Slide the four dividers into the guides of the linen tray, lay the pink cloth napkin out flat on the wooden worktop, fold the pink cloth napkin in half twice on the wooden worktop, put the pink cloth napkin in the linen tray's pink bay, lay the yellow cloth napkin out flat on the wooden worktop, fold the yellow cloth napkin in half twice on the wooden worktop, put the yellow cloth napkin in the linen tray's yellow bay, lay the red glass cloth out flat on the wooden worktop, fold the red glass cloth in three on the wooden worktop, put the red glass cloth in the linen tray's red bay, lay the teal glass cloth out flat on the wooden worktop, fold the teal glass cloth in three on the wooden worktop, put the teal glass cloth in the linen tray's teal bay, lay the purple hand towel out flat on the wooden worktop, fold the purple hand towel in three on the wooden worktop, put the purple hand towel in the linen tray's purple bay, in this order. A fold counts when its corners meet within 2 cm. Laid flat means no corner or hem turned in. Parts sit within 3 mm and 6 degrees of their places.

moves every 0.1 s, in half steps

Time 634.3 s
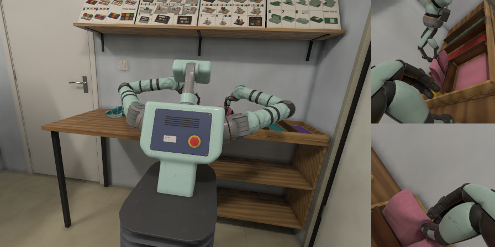C515 R572552571494594533482466592000t514536603i517549605m503548604e625532478 L514543544531594516416534458035t513485604i518437605m503437606e409525527

R495512476502510502500
R495512478502512502500
R497512478502512500500
R497510478502510500500
R496508482502508500500
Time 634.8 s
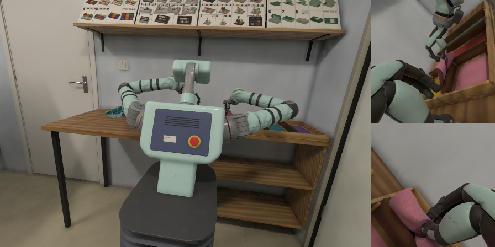C515 R572556566497593536492464593000t514536603i517549605m503548604e626532474 L514543544531594516416534458035t513485604i518437605m503437606e409525527

R496506486
R497502490500502500500
hold
hold
hold
R498502496500502500500
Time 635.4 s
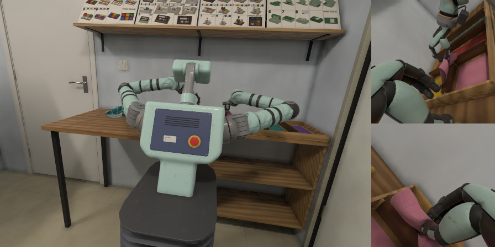C515 R571557564498593537494463593000t514536603i517548605m503548604e627532473 L514543544531594516416534458035t513485604i518437605m503437606e409525527

R497506492498504500500
R499508488496506500500
R499510488496508498500
R498514486496508498500
R496516486494508501500
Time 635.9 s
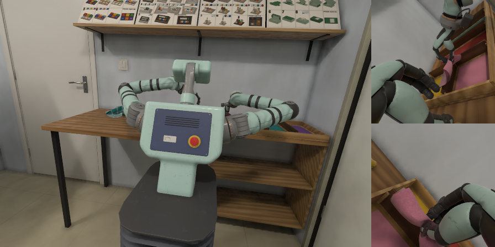C515 R571561562500594534499466594000t514536603i517548605m503548604e627533474 L514543544531594516416534458035t513485604i518437605m503437606e409525527

R498514486494510501500
R498514486494510499500
R496514486492508499500
R497512488490510501500
R497512488490510501500
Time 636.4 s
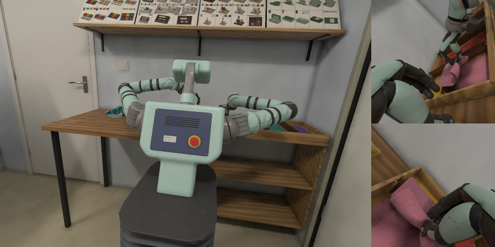C515 R571566558503596527508473596000t514536603i517548605m503548604e626533476 L514543544531594516416534458035t513485604i518437605m503437606e409525527

R496512486490508501500
R497508488492508501500
R497506490494506501500
hold
hold
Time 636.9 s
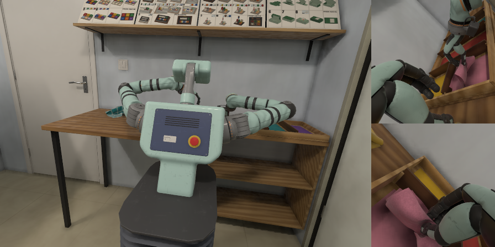C515 R570569556503598521514479597000t514536603i517548605m503548604e625533477 L514543544531594516416534458035t513485604i518437605m503437606e409525527

hold
R497502494
R497508490498500500500
R497512488496500500500
R496512486496500498500
R496514482496500498500
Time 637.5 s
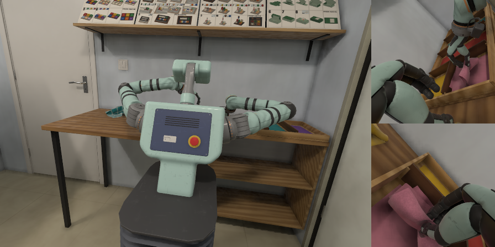C515 R570572554503598518514481597000t514536603i517548605m503548604e625534477 L514543544531594516416534458035t513485604i518437605m503437606e409525527

R496516482494500501500
R496516484492500501500
R496514484490500501500
R496512486492500501500
R499510488494500501500
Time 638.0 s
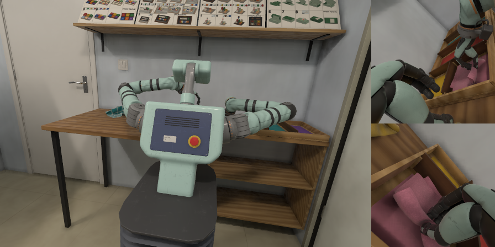C515 R569577549502599511514488598000t514536603i517548605m503548604e626534477 L514543544531594516416534458035t513485604i518437605m503437606e409525527

R499504492
hold
hold
R498498496496500500500
R498498496492500503500
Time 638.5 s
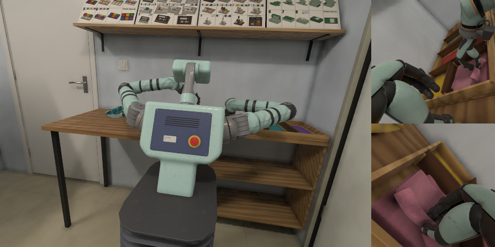C515 R569578548502600508514492599000t514536603i517548605m503548604e626534477 L514543544531594516416534458035t513485604i518437605m503437606e409525527

R500498496486500504500t501509496i500492497m501497499
R499498494482500502500t500499500i500499500m500501501
R499498494480500502500t499491501i501503500m500504501
R499498494480500502500t499491501m500504501
R499498494482500502500t499489502i500506501m500505501
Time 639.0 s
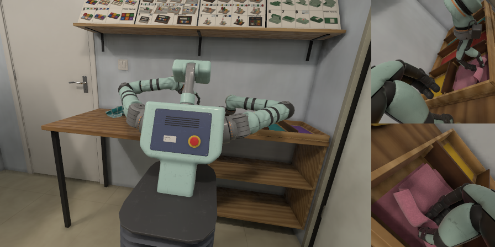C515 R569578547499600491514509599010t513528604i518551605m503552605e624533479 L514543544531594516416534458035t513485604i518437605m503437606e409525527

R500496496482500502500t499495501i500503501
R498494496480500504500t500495500i500505500m500504500
R497494494480500504500t500499500i500502500m500502500
R499494494480500502500t500496500i500504500m500504500
R499494494482500502500t500498500i500502500m500502500
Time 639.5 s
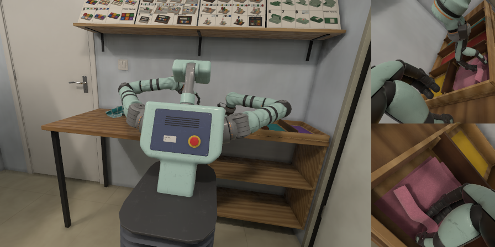C515 R569578545496596472514528595022t512522605i518557605m503557605e622532483 L514543544531594516416534458035t513485604i518437605m503437606e409525527

R499494494486500502500t500496500i500504500m500504500
R500494496490500501500m500503500
R498494496494500501500i500502500
hold
hold
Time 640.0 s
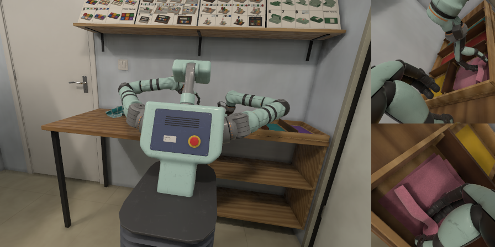C515 R569577544495594466513534593028t512519605i518560605m503560605e621532484 L514543544531594516416534458035t513485604i518437605m503437606e409525527

R500494500496500500500t500499500
R498492500490500501500t500498500i500502500m500502500
R496492502486500502500
R496490502482500502500t500498500i500502500
R498490502480500502500t500498500i500502500m500502500
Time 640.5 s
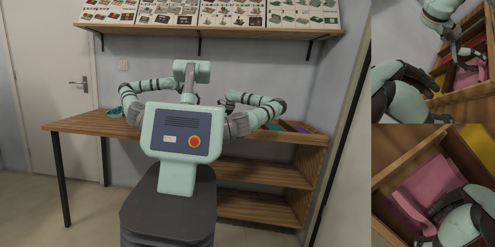C515 R568576545493589454513546588032t512517605i518562605m503562605e619531488 L514543544531594516416534458035t513485604i518437605m503437606e409525527

R496490500482500502500t500497500i500502500
R494490497488500501500t500493500i500506500m500506500
R493488491t501498500i500502500m500502500
R492488487t501494500i500506500m500506500
R492488485t500498500i500502500m500502500
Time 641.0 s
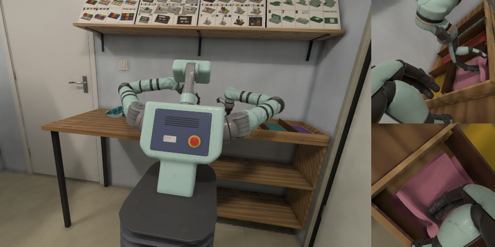C515 R567574543492585448512552584044t513511605i518568605m503568605e617530490 L514543544531594516416534458035t513485604i518437605m503437606e409525527

R492490485t500493500i500507500m500507500
R492494485498502500500t500491500i500508500m500508500
R492496483
R494496481
R494496483
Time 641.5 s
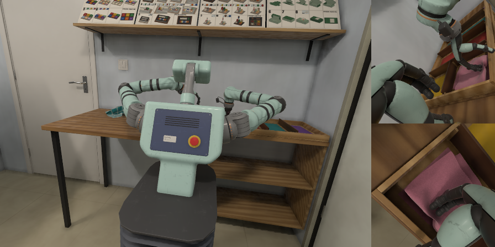C515 R565573539492585448513553584061t513503605i518576605m503576605e618528488 L514543545531594516416534458035t513485604i518437605m503437606e409525527

R494498483
R494498485
R495498489
R497498492
hold
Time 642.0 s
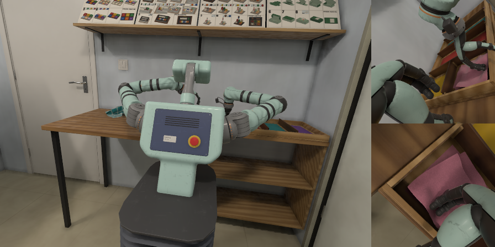C515 R564573536492585448513553584062t513502605i518576605m503576605e618528487 L514543544531594516416534458035t513485604i518437605m503437606e409525527

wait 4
R500498498
hold
hold
R502490500502498500500
R502482502504498500500
R502478504504500498500
R503480506506500497500
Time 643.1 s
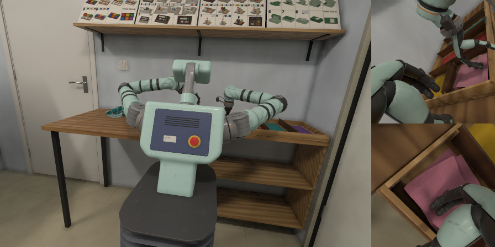C515 R564571537493586449512551585062t513502605i518576605m503576605e618527487 L514543544531594516416534458035t513485604i518437605m503437606e409525527

R501484512510502499500
R502490518512506499500
R505494522510508499500
R503498522510508497500
R503500522512506497500
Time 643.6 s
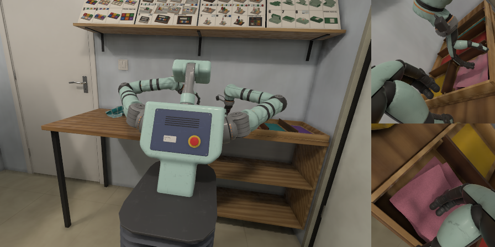C515 R566569543492590457518543588062t513502605i518576605m503576605e618527488 L514543544531594516416534458035t513485604i518437605m503437606e409525527

R503500522514506498500
R505502522514508498500t500505500i500497500m500498500
R505504522514510496500t500502500i500498500
R502506520515510494500t500503500i500498500
R500506518516508496500t500508500i500494500m500496500
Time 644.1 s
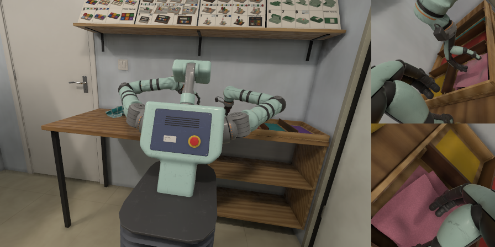C515 R567571550492595470526531592057t513504605i518574605m503575605e618528489 L514543544531594516416534458035t513485604i518437605m503437606e409525527

R500504514512506497500t500500499i499500500m500499500
R499502510508506497500t500498500i500502500
R498500504i500503500
R498498500502500500500m500501500
R500498498502500500500
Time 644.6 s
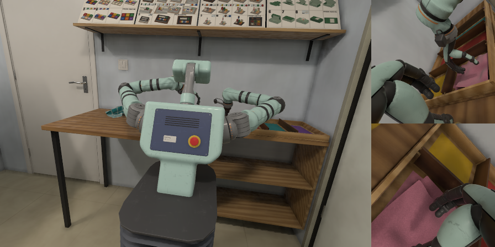C515 R567572553493597476530525592057t513504605i518574605m503574605e617529489 L514543544531594516416534458035t513485604i518437605m503437606e409525527

hold
Rt500499500i500502500m500502500
R498500498502502500500
R498504500506502499500t500497500i500503500m500503500
R496510500508504497500t500496500i500503500m500503500
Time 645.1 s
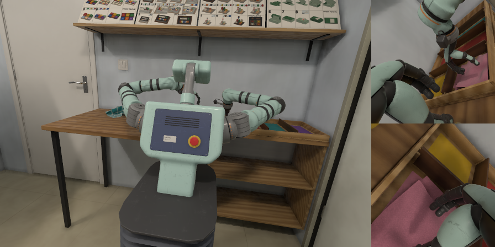C515 R567573553493597479531522592060t513503605i518576606m503576605e618530489 L514543544531594516416534458035t513485604i518437605m503437606e409525527

R494514499510504497500m500503500
R494510499508504497500t500497500i500503500m500503500
R496506498506502499500
R496502498504502500500
hold
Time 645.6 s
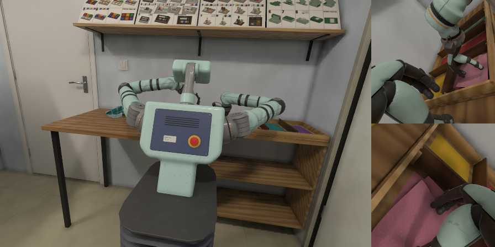C515 R566576554494599485534516593068t513499605i518580606m503580605e618531489 L514543544531594516416534458035t513485604i518437605m503437606e409525527

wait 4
R500498498
hold
hold
R500498496
hold
hold
hold
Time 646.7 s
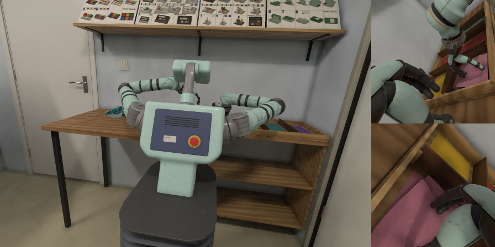C515 R566577553494599485535516592068t513499605i518580606m503580605e618531489 L514543544531594516416534458035t513485604i518437605m503437606e409525527

R500496500
R500498504
R501498506
R503498506
R504498503
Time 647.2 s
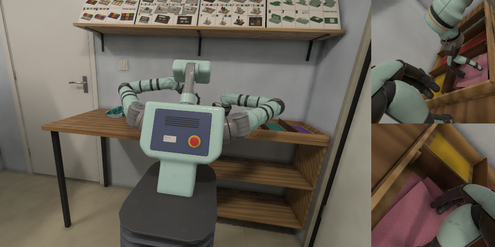C515 R566577555494599485535516592068t513499605i518580606m503580605e618531490 L514543544531594516416534458035t513485604i518437605m503437606e409525527

R504498503
R503496506
R503496506
R502498504
hold
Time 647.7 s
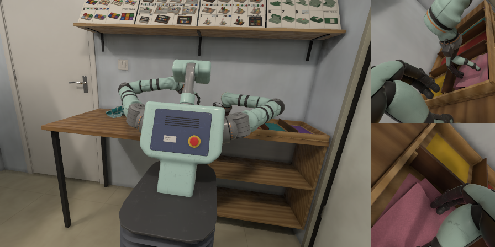C515 R567577557494599485535516592068t513499605i518580606m503580605e618532490 L514543544531594516416534458035t513485604i518437605m503437606e409525527

hold
hold
R497494494
R497492490
R496492486500498498500
R496496484
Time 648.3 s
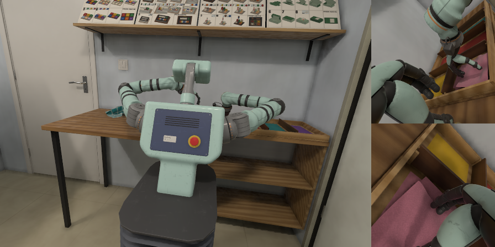C515 R567577555495599485534516593068t513499605i518580606m503580605e618531490 L514543544531594516416534458035t513485604i518437605m503437606e409525527

R494498485500500500500
R495498489
hold
R500496496
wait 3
R498498498
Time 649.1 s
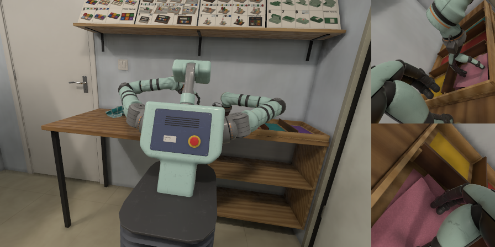C515 R566577553495599485534516593068t513499605i518580606m503580605e618531489 L514543544531594516416534458035t513485604i518437605m503437606e409525527

R498500498
R498502498
hold
R500500498
hold
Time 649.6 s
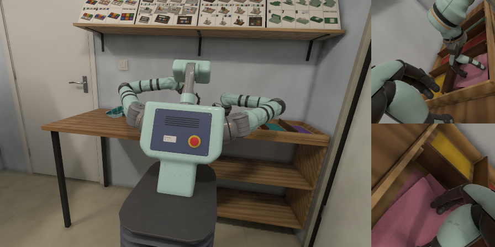C515 R566578553495599485534516593068t513499605i518580606m503580605e618531489 L514543544531594516416534458035t513485604i518437605m503437606e409525527

R500500498
R498502498
R500496498
hold
hold
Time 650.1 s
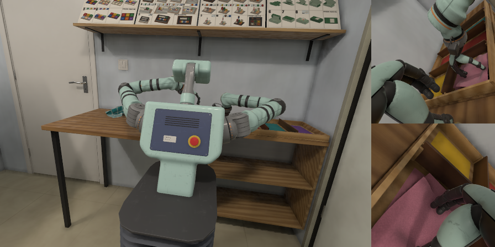C515 R566578553495599485534515593068t513499605i518580606m503580605e618532489 L514543544531594516416534458035t513485604i518437605m503437606e409525527

hold
hold
hold
Rm501501500
hold
hold
Rm500501500
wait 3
R500498502m499501500
R502498504
R502498504
R502498504
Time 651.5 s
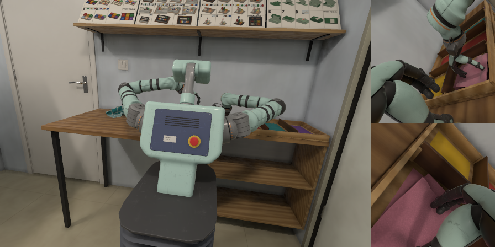C515 R567578554495599485534516593069t513499605i518580606m503580605e618532489 L514543544531594516416534458035t513485604i518437605m503437606e409525527

R502498504
R502498504
R502498504
hold
R500498500
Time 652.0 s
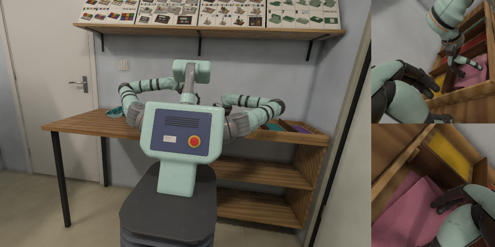C515 R568578555495599485534516593068t513499605i518580606m503580605e618532489 L514543544531594516416534458035t513485604i518437605m503437606e409525527

hold
Rm501502500
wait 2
R500498500
R502498502
R502498504
R503498506
R503498506m499502500
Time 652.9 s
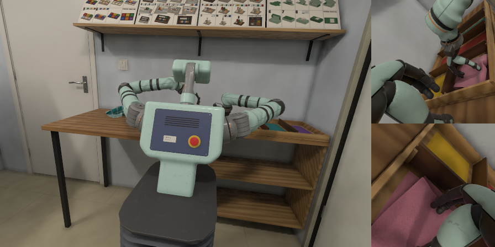C515 R568578556495599485534516593069t513499605i518580606m504580605e618532490 L514543544531594516416534458035t513485604i518437605m503437606e409525527

R505498505
R505498505
R505498505
R505498505
R503498506
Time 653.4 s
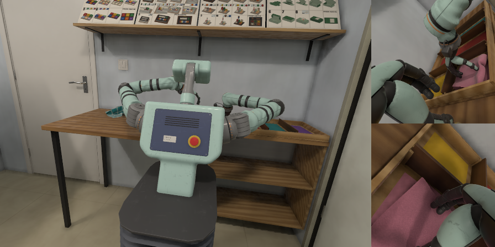C515 R569578558495599485534516593068t513499605i518580606m503580605e618533490 L514543544531594516416535458035t513485604i518437605m503437606e409525527

R503498506
R505498505
R502498504
hold
R500496500
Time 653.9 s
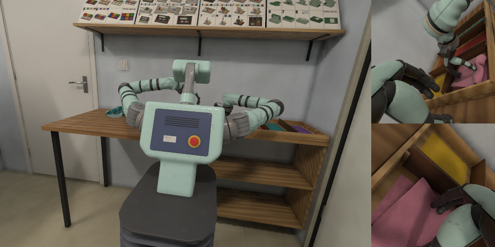C515 R570578560495599485534516593068t513499605i518580606m503580605e617533491 L514543544531594516416534458035t513485604i518437605m503437606e409525527

hold
R500498498
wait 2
Rm500502501
hold
R500492498
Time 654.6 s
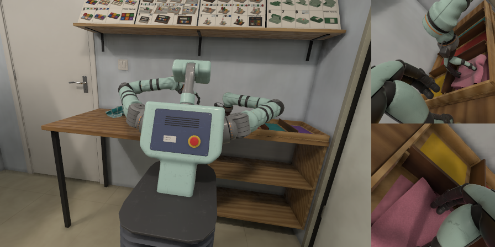C515 R570578560495599485534515593069t513499605i518580606m503580606e617533491 L514543544531594516416535458035t513485604i518437605m503437606e409525527

R500484496
R500476496t500503500i500499500m500499499
R499468494t500510501i500494501m500496500
R501464492t501514501i500491501m500494500
R501462490t500498500i500502500m500500499
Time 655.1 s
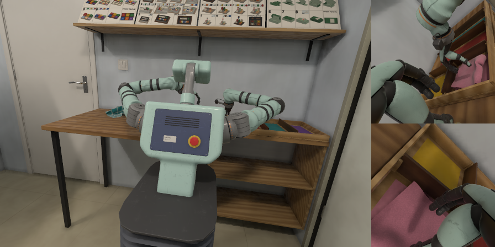C515 R571571559495599485534516593054t513509606i518574606m503577606e617530490 L514543544531594516416535458035t513485604i518437605m503437606e409525527

R501464490t500500499i500501499m500499499
R501466490t500493499i500503499
R501468490i500503499
R501472492t500497500i500500499
R501480494i500499500
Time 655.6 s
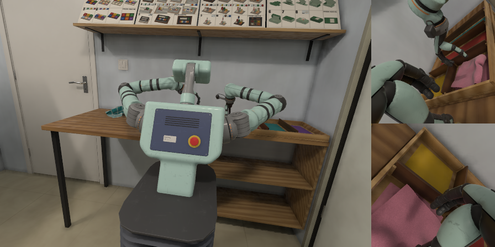C515 R571563557495599485534516593063t513502605i518577605m503577605e618527488 L514543544531594516416534458035t513485604i518437605m503437606e409525527

Rm500499500
hold
hold
R505502495500496500500
R513506492500494500500
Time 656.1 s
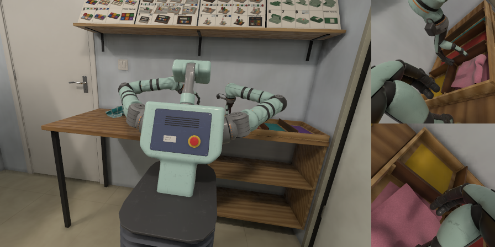C515 R572563557495599485533516593062t513502605i518577605m503577605e618527487 L514543544531594516416534458035t513485604i518437605m503437606e409525527

R519508494502490500500
R521510493502488500500
R521510493500486500500
R523510493500486500500
R523512493502486500500
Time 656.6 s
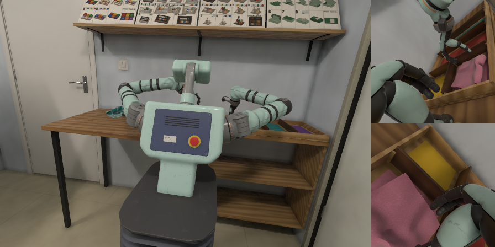C515 R579567555497599486521515597062t513502605i518577605m503577605e622530482 L514543544531594516416534458035t513485604i518437605m503437606e409525527

R523514493502488500500
R519518494500490500500
R516520496500494500500
R511522495
R507522495
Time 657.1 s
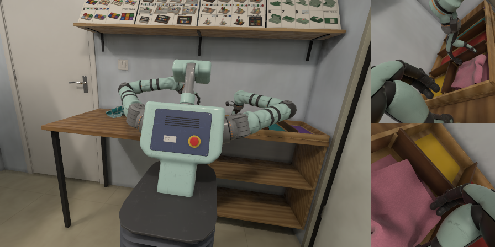C515 R583573554498599486515514598062t513502605i518577605m503577605e625532477 L514543544531594516416534458035t513485604i518437605m503437606e409525527

R505520495
R502516496
R500508498
R500500498
hold
hold
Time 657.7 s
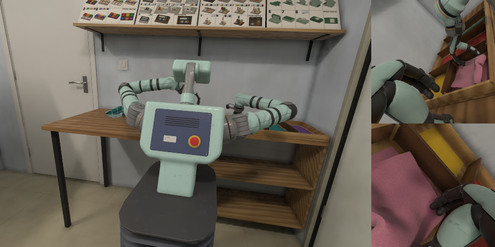C515 R584577554498599486515514598062t513502605i518577605m503577605e626534476 L514543544531594516416534458035t513485604i518437605m503437606e409525527

hold
hold
hold
R496496500
hold
R498496498
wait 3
R500498498
R498500498
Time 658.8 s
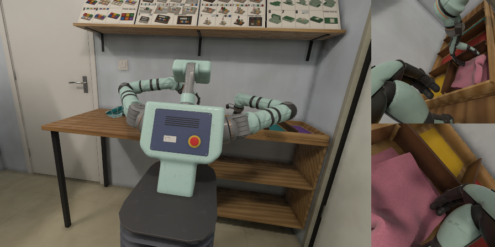C515 R584577554498599486515514598062t513502605i518577605m503577605e626534476 L514543544531594516416534458035t513485604i518437605m503437606e409525527

R498500498
R498500498t500503500i500497500m500498500
R500500498t500509500i500494500m500496500
R500500498t500514500i500490500m500494500
R500500498t500510500i500493500
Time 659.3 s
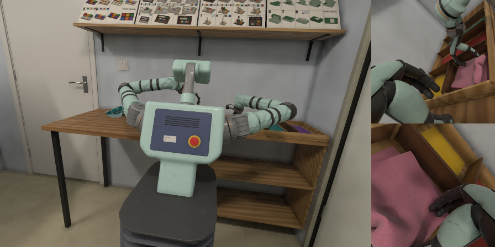C515 R584578554498599486515514598053t513507605i518572605m503574605e626534476 L514543544531594516416534458035t513485604i518437605m503437606e409525527

Rt500505499i500495500m500495500
R500500498t500502499i500496500m500494500
Rm500494500
R498500498
R498500498i500498500m500497500
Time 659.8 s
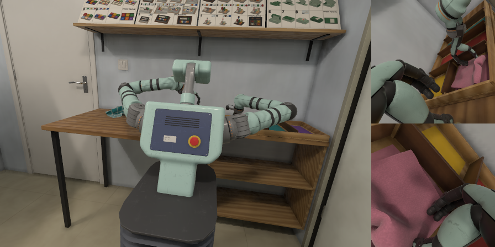C515 R584579554498599486515514598037t513515604i518564605m503565605e626534476 L514543544531594516416534458035t513485604i518437605m503437606e409525527

R498500498
R498496498
Rm500499500
Rm500499500
hold
Rm500499500
Rt500501500i500499499
hold
R500498500i500499500
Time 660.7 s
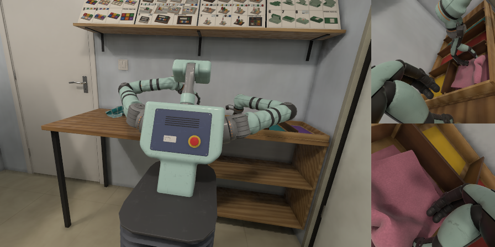C515 R584579554498599486515514598033t513516604i518562605m503562605e626534476 L514543544531594516416534458035t513485604i518437605m503437606e409525527

R498498504t500499500
R499498506
R499498506
R498498504
R498498504
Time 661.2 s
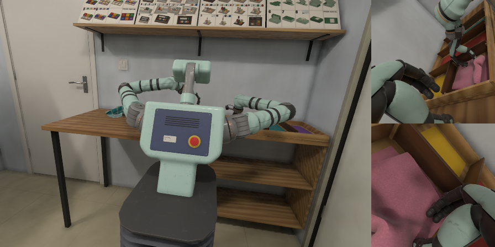C515 R584579556498599486515514598033t513515604i518560605m503562605e625535478 L514543544531594516416534458035t513485604i518437605m503437606e409525527

R499498506t500501500
R497498506
R497496504
R498498504
R499498506
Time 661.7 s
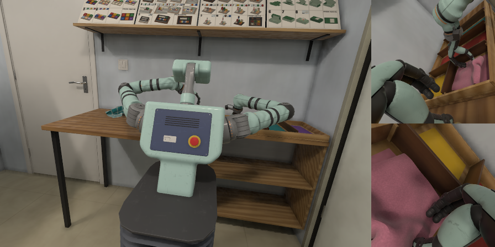C515 R584579558498599486515514598033t513516604i517560605m503562605e625535479 L514543544531594516416534458035t513485604i518437605m503437606e409525527

hold
R498498502
hold
hold
hold
R500496496t500498501i500504501m500502501
